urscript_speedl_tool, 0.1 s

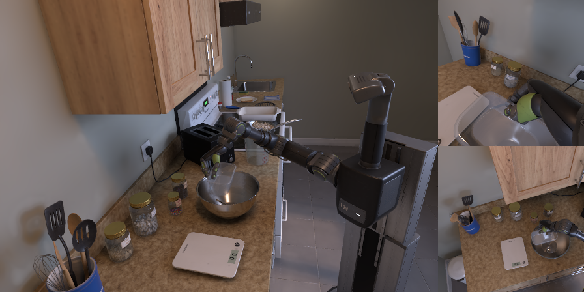R -72 553 948, 2 88 -48, -99 8 10, 0, tips 16 42 112, 24 57 111, 6 56 113, -11 55 111, -28 56 98. Camera 756, -3 41 91, 100 7 0

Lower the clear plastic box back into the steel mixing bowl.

speedl(in_tool([-0.106, -0.032, -0.023, 0.01, 0.00, -0.03]), a=5)
rq_move(255)
set_thumb([0.000, 0.000, 0.000])
set_index([0.000, 0.000, 0.000])
set_middle([0.000, 0.000, 0.000])
set_ring([0.000, 0.000, 0.000])
set_little([0.000, 0.000, 0.000])
